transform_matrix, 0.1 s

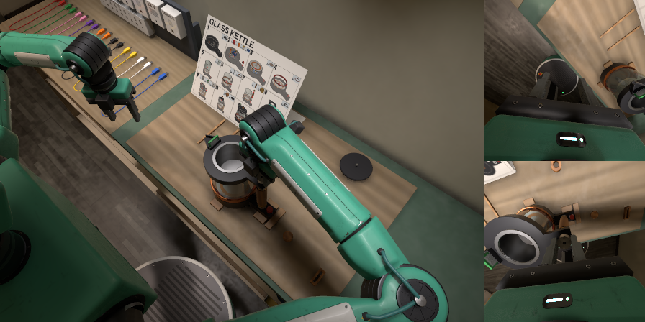R 499 -121 221, -1 0 -100, -12 -99 0, 26. L 386 271 273, 0 -1 -100, 59 -81 1, 59. Base. Camera 217 -350 916, 35 37 -86, 66 -75 -6
right matrix: 0.992 -0.123 -0.006 0.499 -0.123 -0.992 0.002 -0.121 -0.006 -0.001 -1.000 0.221; gripper: 0.026
left matrix: 0.808 0.589 0.002 0.386 0.589 -0.808 -0.009 0.271 -0.004 0.008 -1.000 0.273; gripper: 0.059
base: 0.000 0.000 0.000

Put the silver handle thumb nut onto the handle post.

right matrix: 0.992 -0.123 -0.005 0.499 -0.123 -0.992 0.001 -0.121 -0.005 -0.001 -1.000 0.218; gripper: 0.021
left matrix: 0.808 0.589 0.001 0.386 0.589 -0.808 -0.009 0.271 -0.004 0.008 -1.000 0.272
